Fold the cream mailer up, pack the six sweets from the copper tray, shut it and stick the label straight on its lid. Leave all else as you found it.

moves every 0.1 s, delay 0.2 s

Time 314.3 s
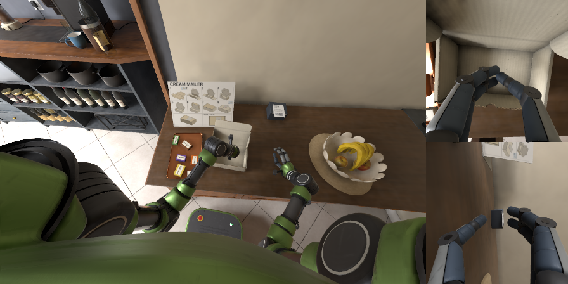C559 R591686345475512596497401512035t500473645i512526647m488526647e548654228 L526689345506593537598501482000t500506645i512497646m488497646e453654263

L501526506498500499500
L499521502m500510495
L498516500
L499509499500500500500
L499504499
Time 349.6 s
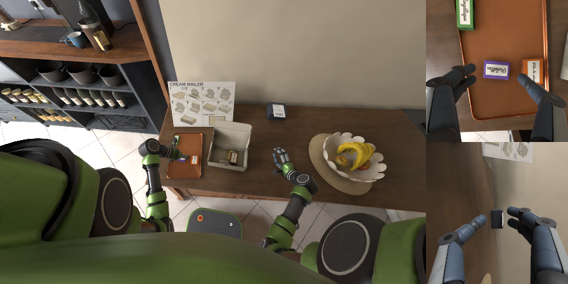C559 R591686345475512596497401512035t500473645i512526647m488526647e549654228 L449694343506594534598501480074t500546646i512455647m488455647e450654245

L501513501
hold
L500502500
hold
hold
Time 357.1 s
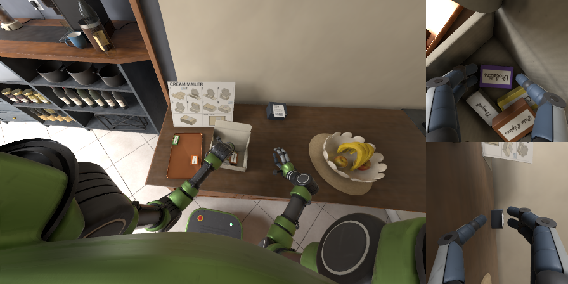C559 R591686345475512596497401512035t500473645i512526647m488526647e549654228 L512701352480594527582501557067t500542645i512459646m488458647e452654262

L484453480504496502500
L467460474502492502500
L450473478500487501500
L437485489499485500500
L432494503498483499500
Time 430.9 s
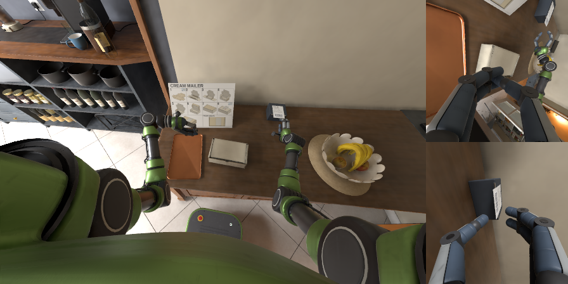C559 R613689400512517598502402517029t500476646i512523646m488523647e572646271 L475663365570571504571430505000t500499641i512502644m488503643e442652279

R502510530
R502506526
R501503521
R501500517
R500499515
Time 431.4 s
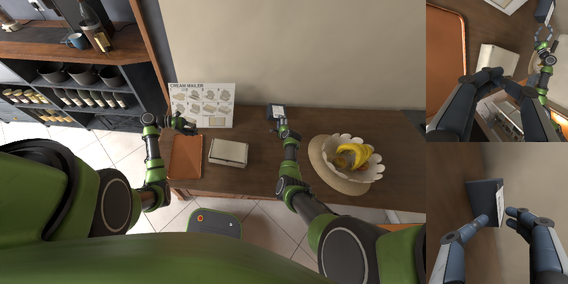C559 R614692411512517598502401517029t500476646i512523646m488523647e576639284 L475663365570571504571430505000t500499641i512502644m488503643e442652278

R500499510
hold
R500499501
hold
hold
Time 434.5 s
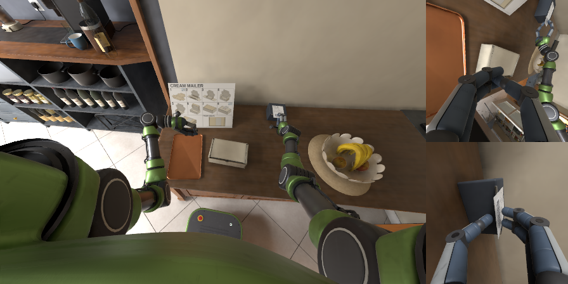C559 R614693416512517598502402517012t500485646i512515646m488513647e578635289 L475663365570571504571430505000t500499641i512502644m488503643e442652278

Rt500505500i500495500m500494500
Rt500505500i500495500m500497500
Rt500505500i500495500m500500499
R500499499i500495500m500500499
Rt500505497i500496498m500493497
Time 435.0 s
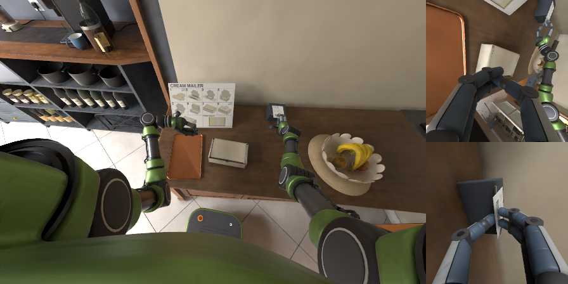C559 R614692416512517598502402517000t500492646i512509647m488509648e578635289 L475663365570571504571430504000t500499641i512502644m488503643e442652279

Rt500516490i500487493m500484493
Rt500527482i500479488m500476488
Rt500529480i500477487m500474486
Rt500528481
Rt500527482
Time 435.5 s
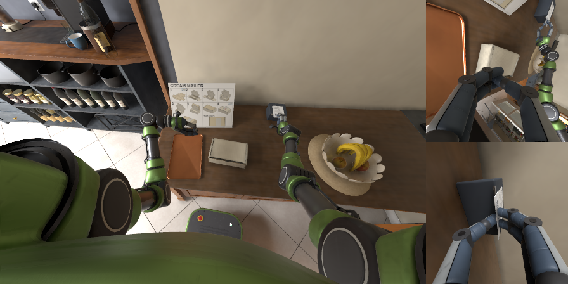C559 R615692417512517598502401517000t500495644i512507646m488507646e578635290 L475663365570571504571430505000t500499641i512502644m488503643e442652278

R500501497499500501500
hold
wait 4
R500495496
R499488494
R499480492498500500500
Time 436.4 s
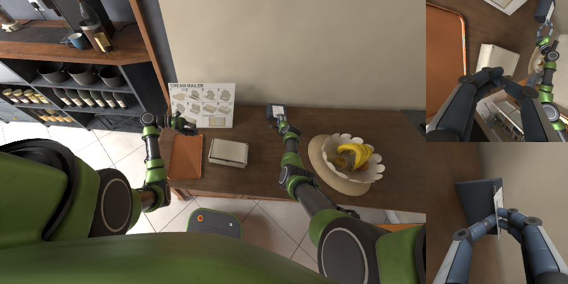C559 R615692417512517598502402517000t500495644i512507645m488507646e578635290 L475663365570571504571430505000t500499641i512502644m488503643e442652278

R498474488497500500500
R498469486497500500500
R497467483496500500500t500525484m500475486
R497462475496500501500
R496456466495500501500
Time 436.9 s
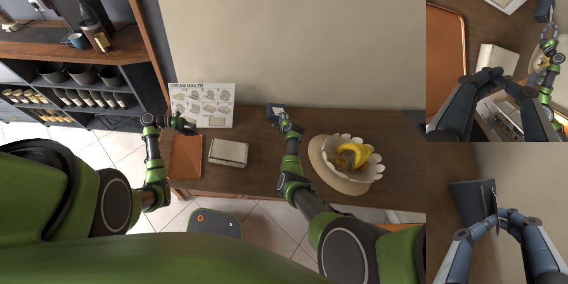C559 R614683413512521597503402521000t500496643i512507645m488506646e575640283 L475663365570571504571430504000t500499641i512502644m488503643e442652279

R492457456495500501500
R485462449495500501500
R475474444
R467484442498501500500
R460492441498501500500
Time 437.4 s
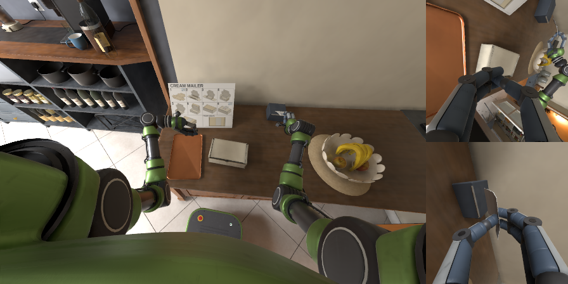C559 R611669398512528595504404528000t500496643i512507645m488506646e572646273 L475663365570571504571430504000t500499641i512502644m488503643e442652279

R458495442498502500500
R458496441
R458496441499502500500m500474485
R459496440499502500500
R460496440498502501500
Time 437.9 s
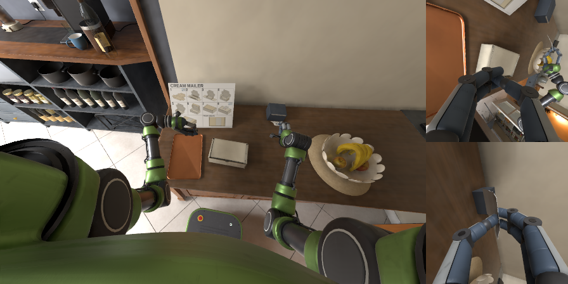C559 R595665373515531594504405531000t500496643i512507645m488506646e560654247 L475663365570571504571430505000t500499641i512502644m488503643e442652279

R460496441
R460496442498501501500
R459496442
R461495445499501500500
R472496460499501500500
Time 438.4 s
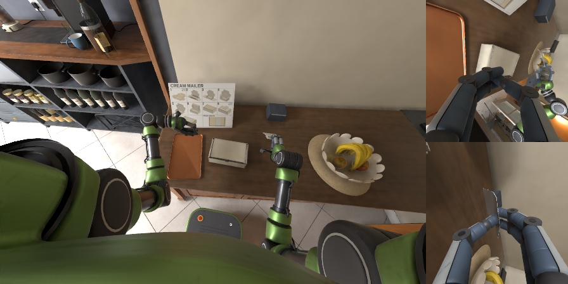C559 R578664350517534593506406533000t500496643i512507645m488506646e553654223 L475663365570571504571430505000t500499641i512502644m488503643e442652279

R485497477
hold
hold
hold
hold
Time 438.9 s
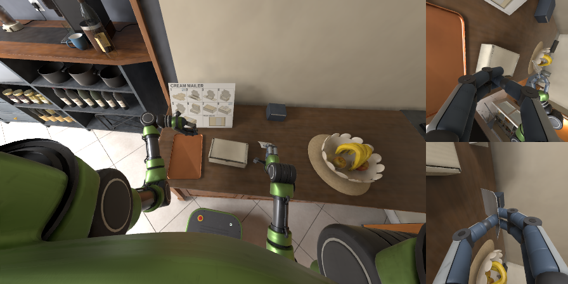C559 R571663340518535592506406534000t500496643i512507645m488506646e553652212 L475663366570571504571430505000t500499641i512502644m488503643e442652280

hold
Rt500524485m500473484
hold
hold
hold
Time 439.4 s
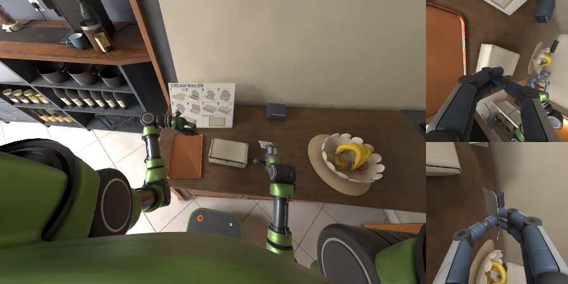C559 R571663340518535592506406534000t500496643i512507645m488506646e553652212 L475663365570571504571430504000t500499641i512502644m488503643e442652279

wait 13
Rt500524486m500473483
hold
hold
hold
hold
hold
hold
hold
hold
hold
R497500499
R485500502t500519490i500482491m500476485
R473500504t500515493i500485493m500478487
R474500504t500513495i500487494m500480489
Rt500511496i500488495m500482490
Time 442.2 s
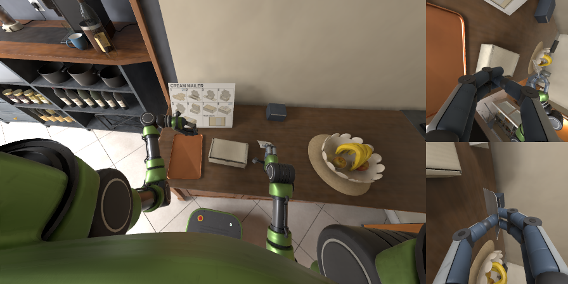C559 R568663340518535592506406534000t500495644i512507646m488506646e555652212 L475663365570571504571430505000t500499641i512502644m488503643e442652279

Rt500510496i500489495m500483491
Rt500509496i500490495m500484491
hold
Rt500508497m500485492
Ri500491496
hold
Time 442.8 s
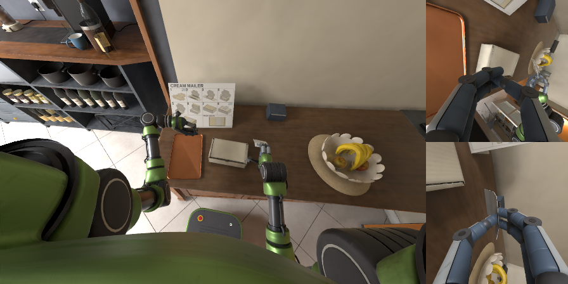C559 R564663341518535592506406534000t500494645i512507646m488506646e556652213 L475663365570571504571430504000t500499641i512502644m488503643e442652279

Rm500486493
R501500499
hold
hold
hold
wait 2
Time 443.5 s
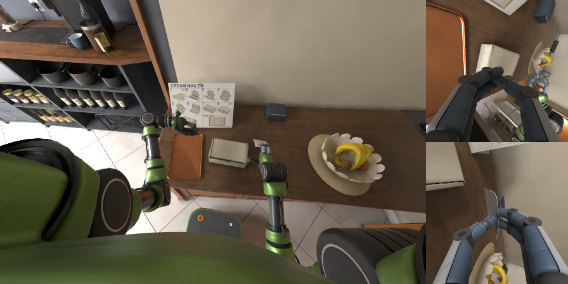C559 R564663341518535592506406534000t500494645i512507646m488506646e556652213 L475663365570571504571430505000t500499641i512502644m488503643e442652279

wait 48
R500497499 L500497499
R500491499e500492500 L500491499e500492501
R500483499e500483500 L500482499e500483501
R500473499e500475501 L500473499e500475501
R500466499e500473502 L500466498e500471502
R500465499e500472502 L500465498e500471502
R500468499e500472502 L500468499e500471502
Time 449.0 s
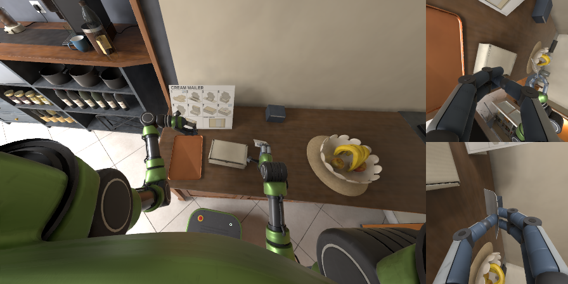C559 R564663341518535592506406534000t500494645i512507646m488506646e556653213 L475663365570571504571430505000t500499641i512502644m488503643e442653279

R500471499e500472501 L500471499e500471501
R500472499e500472500 L500473499e500472501
R500472499e500472500 L500472499e500472501
R500473499e500472500 L500473499e500472501
R500477499e500472498 L501477499e500472500
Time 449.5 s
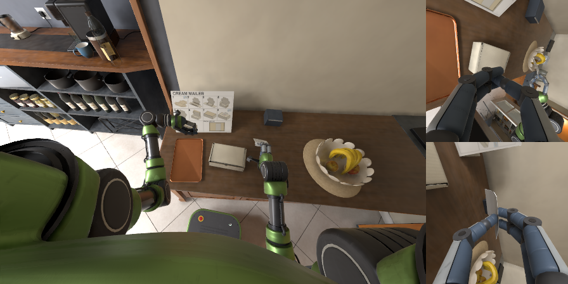C559 R564662341518535592506406534000t500494645i512507646m488506646e556653213 L475662365570571504571430504000t500499641i512502644m488503643e442653280

R500485499e500478498 L501484499e500479500
hold
hold
hold
L500499499
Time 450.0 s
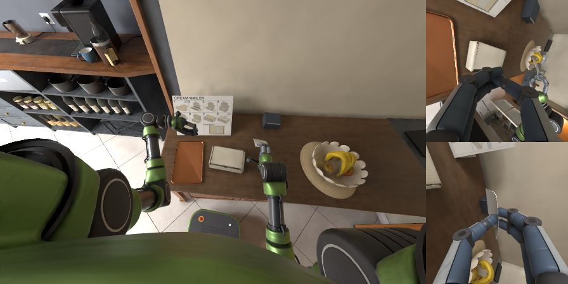C559 R564663341518535592506406534000t500494645i512507646m488506646e556652213 L475663365570571504571430505000t500499641i512502644m488503643e442652279

hold
hold
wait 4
R485514501
R470528504
R457540506500501500500
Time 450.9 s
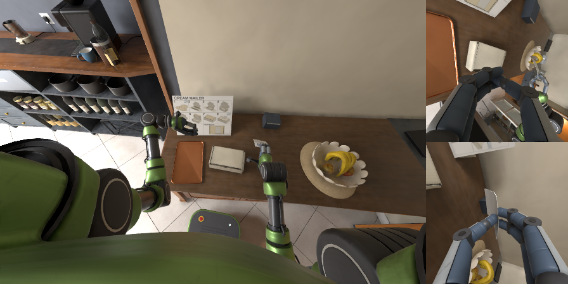C559 R564663341518535592506406534000t500494645i512507646m488506646e556652213 L475663365570571504571430505000t500499641i512502644m488503643e442652279

R452543506
R451544505500501500500
R450545504
R451545505
R452546504501500500500 L502502498500501500500
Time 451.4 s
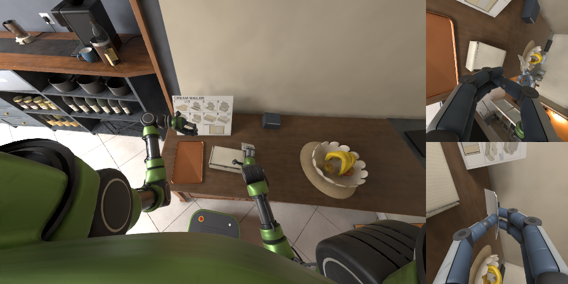C559 R547679344519535592507406534000t500494645i512507646m488506646e562652215 L475663365570571504571430505000t500499641i512502644m488503643e442652279

R458544504 L514515499500503502500
R464541502500500500500 L528531499501506505500
R476535501499500500500m500488494 L541545499501508507500
R487530498 L547550498501509508500
R495524495497500501500 L548551498501509508500
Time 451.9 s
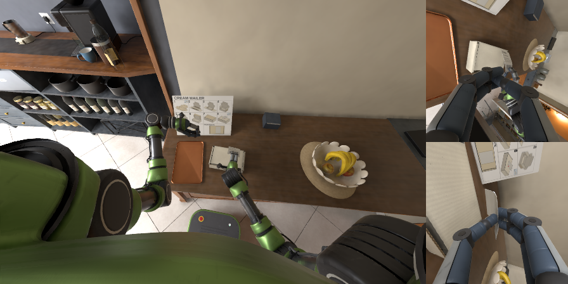C559 R530697346520533592506406533000t500494645i512507646m488505646e563654225 L480669365568573502573432502000t500499641i512502644m488503643e443652279

R498519492496500501500 L548551499501509508500
R499516491494500501500 L548551499501509508500
R499516491493500502500 L547552499501509508500
R499516491492500502500 L546553499501509508500
R500515492491500502500 L543550500501508508500
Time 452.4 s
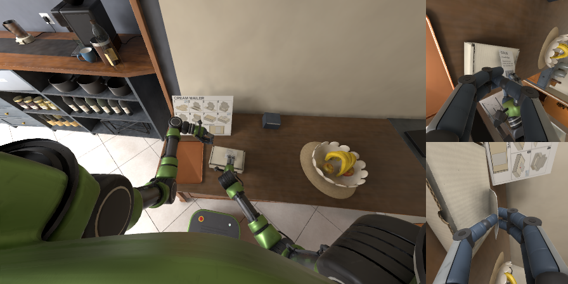C559 R527707343520539590507408538000t500494645i512507646m488505646e561654227 L501692365559581493580441490000t500499641i512502644m488503643e449650285

R500511494 L531536499501506506500
L517520499
hold
hold
hold
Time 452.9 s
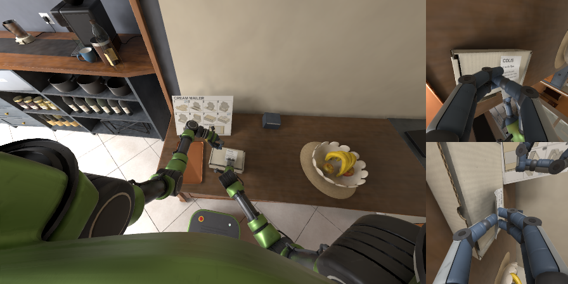C559 R527711341520546586509411546000t500494645i512507646m488505646e561654227 L512706365552585489583447483000t500499641i512502644m488503643e453647291

hold
hold
hold
hold
hold
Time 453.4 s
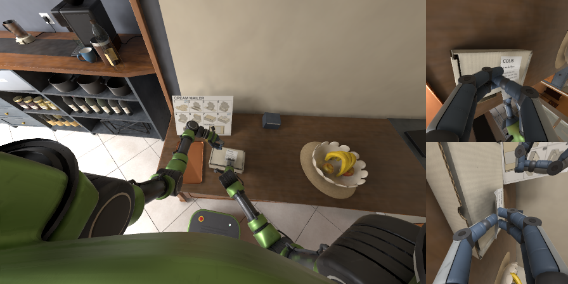C559 R527711341520546586509411546000t500494645i512507646m488505646e561654228 L512706365552585490583447483000t500499641i512502644m488503643e454647291

hold
hold
hold
L500499499
hold
hold
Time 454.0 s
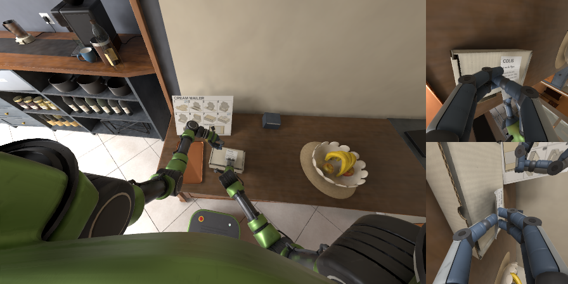C559 R527711341520546586509411546000t500494645i512507646m488505646e561654228 L512706365552585490583447483000t500499641i512502644m488503643e454648291

hold
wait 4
R501499500500496500500
R502499500500493500500
R502499500500493500500
R501499499500495500500
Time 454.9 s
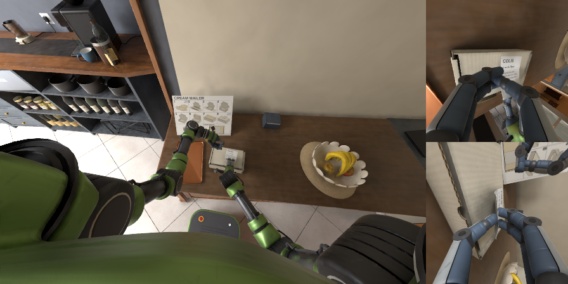C559 R527711341518546587508411546000t500494645i512507646m488505646e561654227 L512706365552585490583447483000t500499641i512502644m488503643e454648291

hold
R500500499
hold
hold
hold
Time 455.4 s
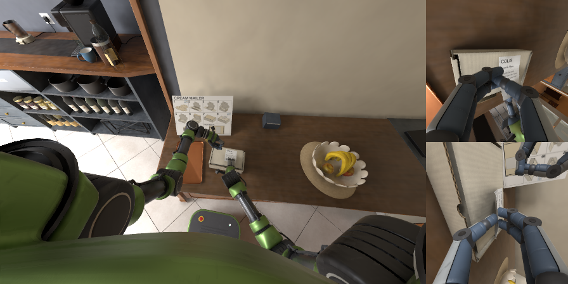C559 R527711342513547588506412546000t500494645i512507646m488505646e561654226 L512706365552585490583447483000t500499641i512502644m488503643e454648291

hold
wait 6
L517500496
L534501493
L550503491
L553507490
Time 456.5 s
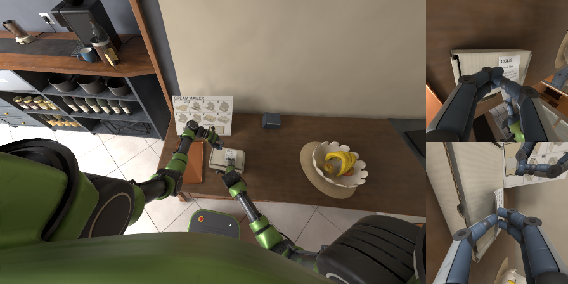C559 R527711342513547588506412546000t500494645i512507646m488505646e561654226 L512706365552585490583447483000t500499641i512502644m488503643e454648291

L540516493
L524525495
L509528498
L503523499
L500515499
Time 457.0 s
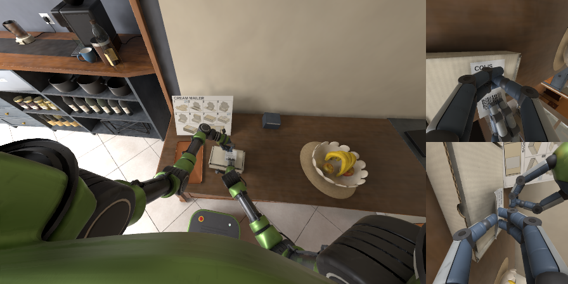C559 R527711342513547588506412546000t500494645i512507646m488505646e561654226 L530712363551585489583447483000t500499641i512502644m488503643e460645294

hold
hold
Li500516491m500516491
Lt500486491i500514493m500513493
Lt500489494i500511495m500510495
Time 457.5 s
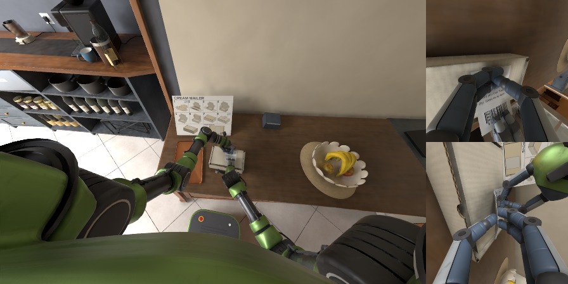C559 R527711342513547588506411546000t500494645i512507646m488505646e561654226 L530717363552585490583447483000t500499641i512502644m488503643e461644296

Lt500493497i500507497m500507497
Lt500496499i500505499m500504499
L500501498t500500501i500502500m500501500
Rt500507497i500493497m500491496 Lt500501501i500501500m500501500
Rt500502499i500498499m500497499 Lm500501500
Rt500499500i500501500m500501500
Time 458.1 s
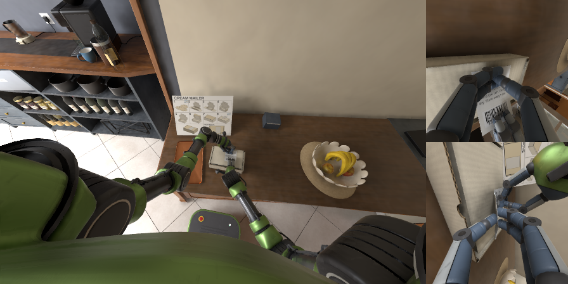C559 R527711342513547588505412546000t500494645i512507646m488506646e561654226 L530717363552585490583447483000t500501643i512502645m488501645e461644296

Rt500498500i500502500m500502500
Rt500497500i500503500m500503500
Rt500496500i500505500m500504500
Rt500488500i500509500m500510500
Rt500487499
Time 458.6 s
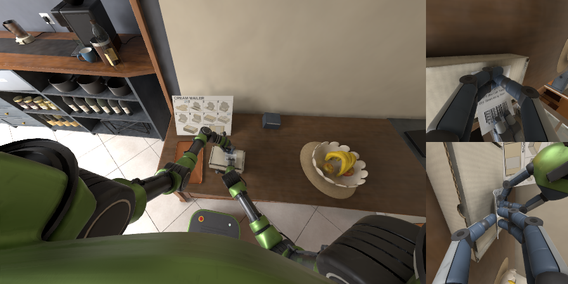C559 R527711342513547588506412546001t500491645i512509646m488508646e561654226 L530717363552585490583447483000t500501643i512502645m488501645e461645296

Rt500489499
Rt500493499
Rt500497500
hold
R500499499498500500500t500501500
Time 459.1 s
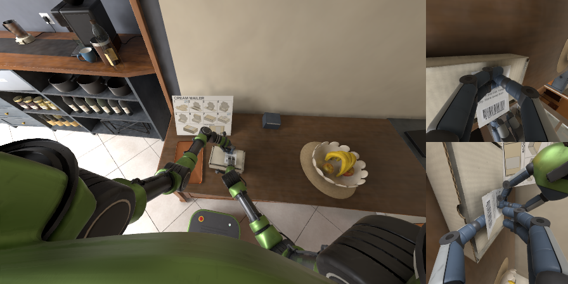C559 R527711342513546588506411546025t500476645i512518646m488517646e561654226 L530717363552585490583447483000t500501643i512502645m488502645e461645296

R501498502492502502500t500503500
R501496505484503504500t500504500
R501495508479504505500t500504501 Lt500505502i500494501m500495501
R501496508476503505500t500503501 Lt500499500i500501499m500502499
R501498506475502505500 Lt500504502i500495501m500495501
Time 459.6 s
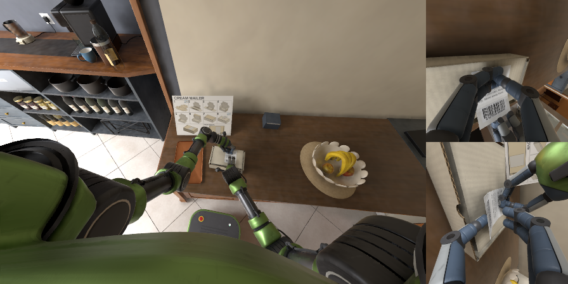C559 R528711343514558580510418557021t500479645i512518646m488518646e558655231 L530717363552585490583447483000t500501643i512502645m488501645e461644296

R501500504474501505500t500502500 Lt500499500i500502500m500502500
R500502501474501505500
R500503498475501504500
R498502491481500503500
R497500482489500502500
